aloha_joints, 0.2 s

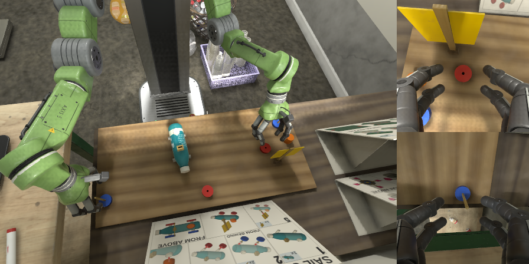R joints 8 42 15 50 137 125 126, 677 -272 118, 10 1 -100, 99 5 10, 55, tips 18 -36 147, 18 35 147, -18 35 147, -18 -35 147. L joints 19 -10 39 84 38 -99 106, 575 327 85, 53 3 -85, 5 -100 0, 59, tips 18 38 147, 18 -38 147, -18 -38 147, -18 38 147. Torso joints 661. Base. Camera 798 -10 740, -39 12 -91, 18 98 5
[0.326, -0.171, 0.685, 1.459, 0.668, -1.720, 1.843, 0.47, 0.018, 0.038, 0.147, 0.018, -0.038, 0.147, -0.018, -0.038, 0.147, -0.018, 0.038, 0.147, 0.132, 0.726, 0.262, 0.867, 2.394, 2.185, 2.198, 0.43, 0.018, -0.036, 0.147, 0.018, 0.035, 0.147, -0.018, 0.035, 0.147, -0.018, -0.035, 0.147, 0.661, 0.000, 0.000, 0.000]

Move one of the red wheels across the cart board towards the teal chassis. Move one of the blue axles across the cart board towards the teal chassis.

[0.312, -0.107, 0.615, 1.380, 0.615, -1.605, 1.795, 0.29, 0.018, 0.025, 0.144, 0.018, -0.019, 0.143, -0.018, -0.019, 0.143, -0.018, 0.019, 0.143, 0.132, 0.750, 0.180, 0.838, 2.473, 2.051, 2.275, 0.41, 0.018, -0.033, 0.147, 0.018, 0.032, 0.147, -0.018, 0.032, 0.147, -0.018, -0.032, 0.147, 0.661, 0.000, 0.000, 0.000]
